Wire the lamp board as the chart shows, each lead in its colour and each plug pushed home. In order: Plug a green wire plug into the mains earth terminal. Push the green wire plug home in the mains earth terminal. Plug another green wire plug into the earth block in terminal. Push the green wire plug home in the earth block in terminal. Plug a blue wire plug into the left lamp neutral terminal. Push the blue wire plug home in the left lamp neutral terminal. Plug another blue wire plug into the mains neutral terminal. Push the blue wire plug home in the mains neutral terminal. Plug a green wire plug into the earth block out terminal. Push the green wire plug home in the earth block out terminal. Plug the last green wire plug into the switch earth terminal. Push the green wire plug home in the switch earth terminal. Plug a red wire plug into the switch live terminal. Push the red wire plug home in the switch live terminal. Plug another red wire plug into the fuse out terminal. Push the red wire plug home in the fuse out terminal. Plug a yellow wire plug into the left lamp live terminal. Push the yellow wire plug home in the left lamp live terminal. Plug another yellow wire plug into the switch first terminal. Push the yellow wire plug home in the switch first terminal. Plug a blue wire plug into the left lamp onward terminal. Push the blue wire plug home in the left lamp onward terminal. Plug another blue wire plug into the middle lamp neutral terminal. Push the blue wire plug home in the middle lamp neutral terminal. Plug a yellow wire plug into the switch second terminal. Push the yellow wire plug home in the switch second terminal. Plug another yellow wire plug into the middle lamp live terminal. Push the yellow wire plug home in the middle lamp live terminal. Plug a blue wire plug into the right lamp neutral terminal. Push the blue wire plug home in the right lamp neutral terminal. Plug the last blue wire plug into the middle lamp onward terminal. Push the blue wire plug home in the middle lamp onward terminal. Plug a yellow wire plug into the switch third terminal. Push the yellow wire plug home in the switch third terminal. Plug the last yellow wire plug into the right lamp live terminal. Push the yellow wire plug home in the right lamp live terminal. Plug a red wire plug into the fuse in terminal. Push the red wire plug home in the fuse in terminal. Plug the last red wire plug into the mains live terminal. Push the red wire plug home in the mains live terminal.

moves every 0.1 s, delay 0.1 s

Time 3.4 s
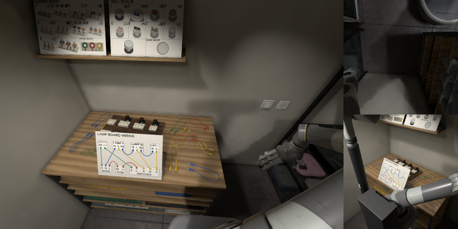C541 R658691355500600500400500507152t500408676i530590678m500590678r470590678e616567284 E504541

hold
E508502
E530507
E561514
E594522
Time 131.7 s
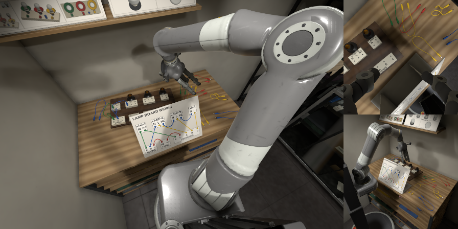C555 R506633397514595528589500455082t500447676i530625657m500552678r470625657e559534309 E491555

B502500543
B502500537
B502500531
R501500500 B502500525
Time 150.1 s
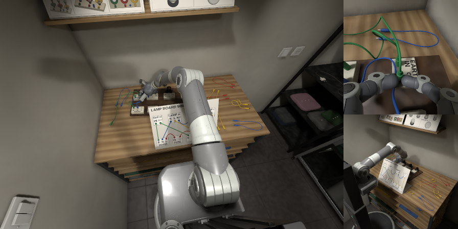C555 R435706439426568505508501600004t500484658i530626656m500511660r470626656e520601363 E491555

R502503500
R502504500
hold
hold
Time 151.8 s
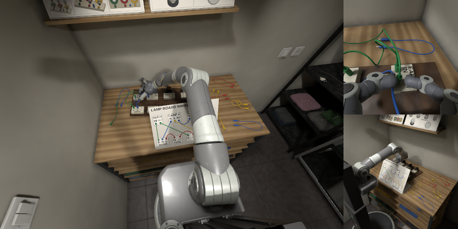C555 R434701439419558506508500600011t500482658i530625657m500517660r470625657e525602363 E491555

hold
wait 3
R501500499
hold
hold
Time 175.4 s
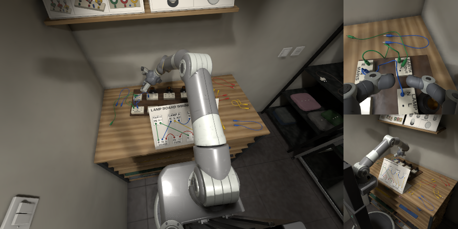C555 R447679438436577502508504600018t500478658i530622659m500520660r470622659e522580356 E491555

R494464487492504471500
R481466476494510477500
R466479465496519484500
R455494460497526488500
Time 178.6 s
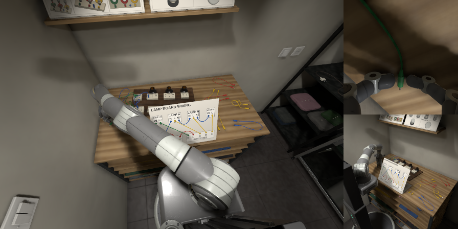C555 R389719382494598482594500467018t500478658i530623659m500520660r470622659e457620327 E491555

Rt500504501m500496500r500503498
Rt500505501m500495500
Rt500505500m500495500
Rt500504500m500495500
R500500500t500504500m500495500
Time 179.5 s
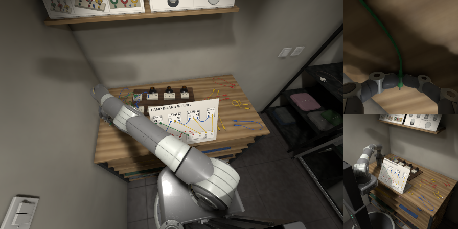C555 R389719382494598482594500467005t500484658i530623659m500512660r470625657e457620326 E491555

Ri500498502m500495498r500496503
Rt500504499r500501499
Rt500505498i500498502m500494498r500503497
Ri500497503m500493497r500503498
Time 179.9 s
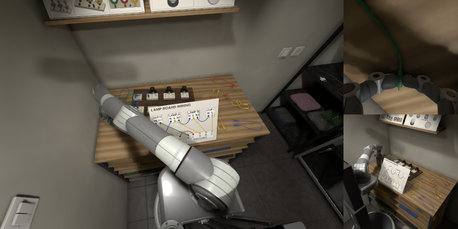C555 R389719382495598482594499467004t500484658i530622660m500512660r470615665e457620326 E491555

hold
Rt500506497i500495504m500491495r500502498
Ri500504496r500504496
Ri500506495r500504496
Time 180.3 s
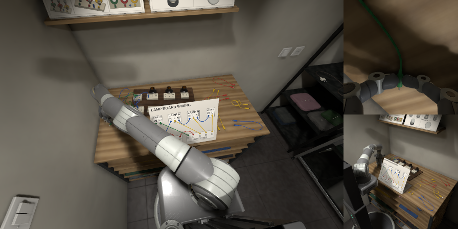C555 R389719382494598482594499467004t500484658i530622660m500512660r470616665e457620327 E491555

Ri500504496r500505496
Ri500501500
Ri500499501
hold
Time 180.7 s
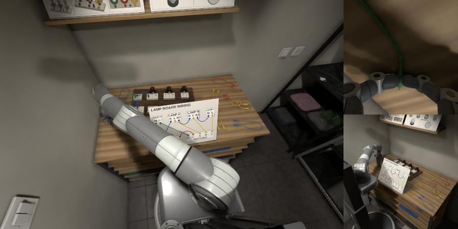C555 R389719382494598482594500467004t500484658i530625657m500512660r470615665e457620326 E491555

Ri500500501r500505496
hold
hold
Ri500502499r500504496
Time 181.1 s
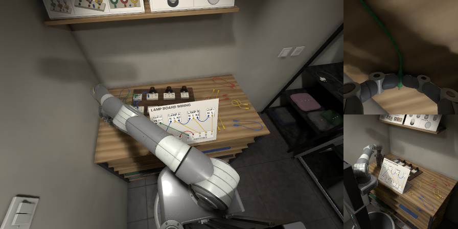C555 R389719382494598482594500467004t500484658i530623658m500512660r470619662e457620326 E491555

Ri500503497r500504496
Ri500504496r500504496
Rr500504496
R500499500i500498502r500503498
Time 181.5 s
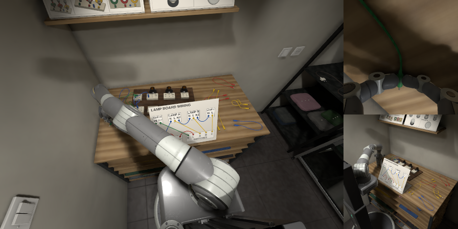C555 R389719382494598482594500467004t500484658i530626656m500512660r470619662e457620326 E491555

R500490500i500498502
R501479501
R504471503501499500500i500498502r500502498
R507468505503497499500r500503497
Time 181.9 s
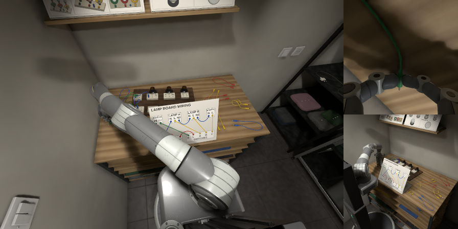C555 R389715382493598482594500467004t500484658i530625657m500512660r470621660e457615326 E491555

R509462508504496498500i500499501r500504497
R511455510506495498500e497466487
R511451511507494498500e498465485
R511449511507493497500
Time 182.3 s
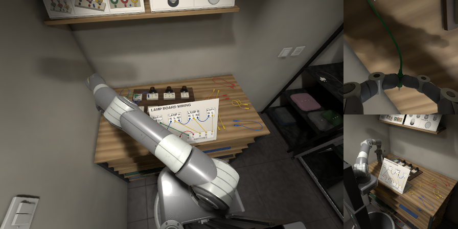C555 R393695386496599490596501473004t500484658i530624658m500512660r470625657e456596319 E491555

R513449512508492497500
R515450513509492497500
R515449512509492498500
R515451511509491498500
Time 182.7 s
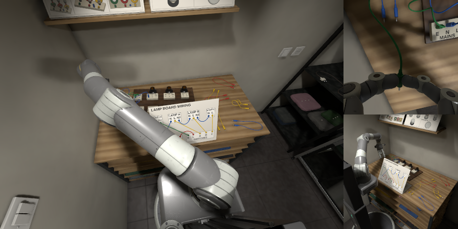C555 R398676391499600500599501483004t500484658i530624658m500512660r470624658e458584315 E491555

R514452510510491498500
R513452509510491498500
R512451509510491499500
R511451510510492500500
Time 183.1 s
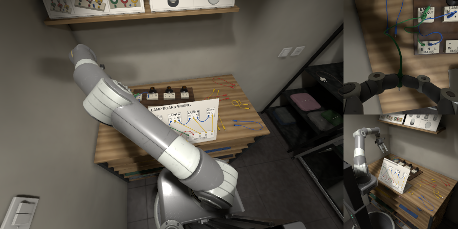C555 R405651397499599517600501499004t500484658i530624658m500512660r470624658e463566305 E491555

R510450511510492500500
R510451511510492500500
R511451511509492500500
R512450510508493500500
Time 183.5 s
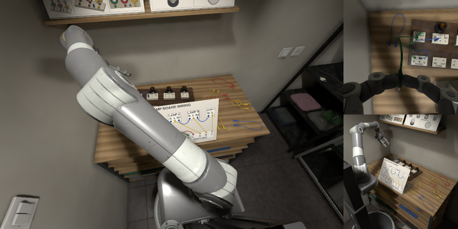C555 R409632401496595530599501511004t500484658i530624658m500512660r470624658e468557301 E491555

R513450510508493501500
R513450510508493502500
R513451506507494501500
R511455500505495501500
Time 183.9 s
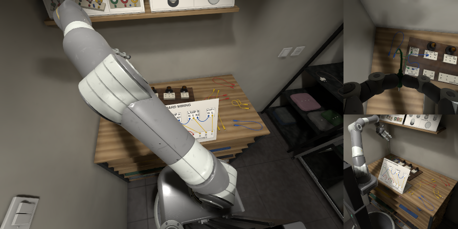C555 R414610406490591541598501522004t500484658i530624658m500512660r470624658e477547297 E491555

R504466487503495501500
R498478473502493500500
R493491459501488500500
R489499451500485500500
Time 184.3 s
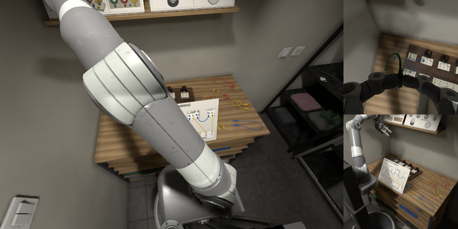C555 R416594399484588545594500534004t500484658i530624658m500512660r470624658e488537287 E491555

R489502451500485500500
R490502455499485499500
R491502462499489499500
R493502471499493500500
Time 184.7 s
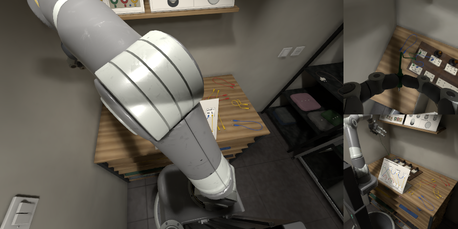C555 R411595378475588540584500554004t500484658i530624658m500512660r470624658e498530279 E491555

R496501484499496500500
R499500496
hold
hold
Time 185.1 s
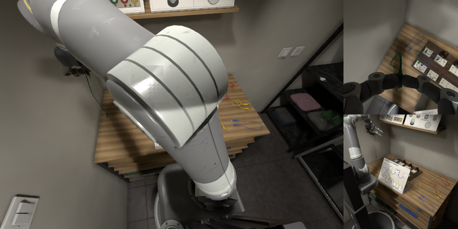C555 R410595372473588538581500558004t500484658i530624658m500512660r470624658e500529278 E491555

hold
hold
hold
hold
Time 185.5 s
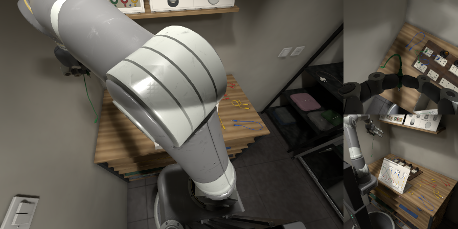C555 R410595372473588538581500558004t500484658i530624658m500512660r470624658e500529278 E491555

hold
hold
hold
hold
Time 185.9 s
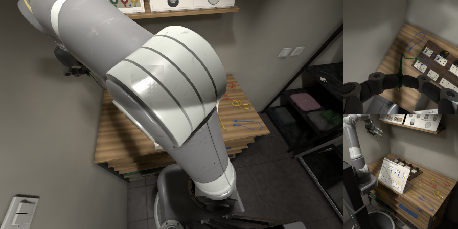C555 R410595372473588538581500558004t500484658i530624658m500512660r470624658e500529278 E491555

hold
hold
hold
hold
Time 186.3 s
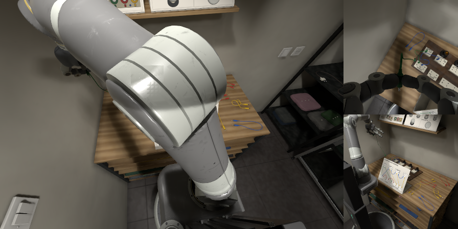C555 R410595372473588538581500558004t500484658i530624658m500512660r470624658e500529278 E491555

hold
hold
hold
hold
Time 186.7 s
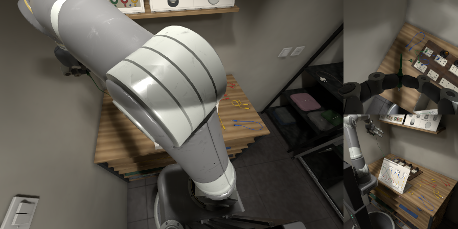C555 R410595372473588538581500558004t500484658i530624658m500512660r470624658e500529278 E491555

hold
hold
hold
hold
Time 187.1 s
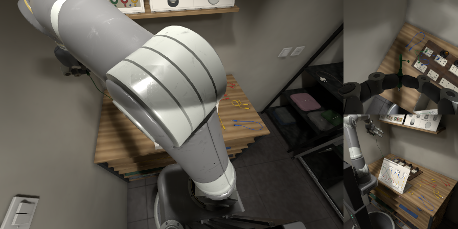C555 R410595372473588538581500558004t500484658i530624658m500512660r470624658e500529278 E491555

hold
hold
hold
hold
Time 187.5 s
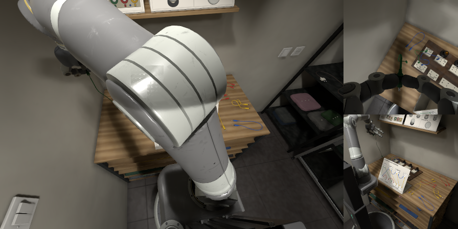C555 R410595372473588538581500558004t500484658i530624658m500512660r470624658e500529278 E491555

hold
hold
hold
hold
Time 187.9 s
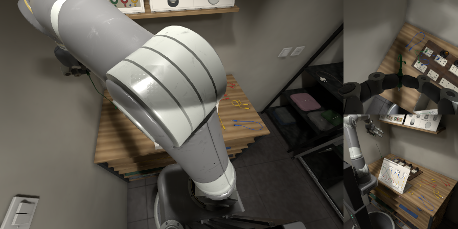C555 R410595372473588538581500558004t500484658i530624658m500512660r470624658e500529278 E491555

hold
hold
hold
hold
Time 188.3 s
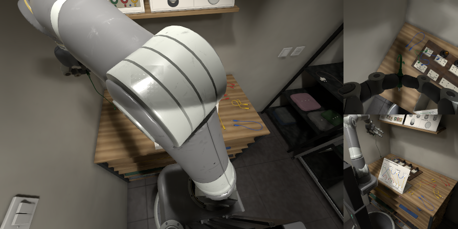C555 R410595372473588538581500558004t500484658i530624658m500512660r470624658e500529278 E491555

hold
hold
hold
hold
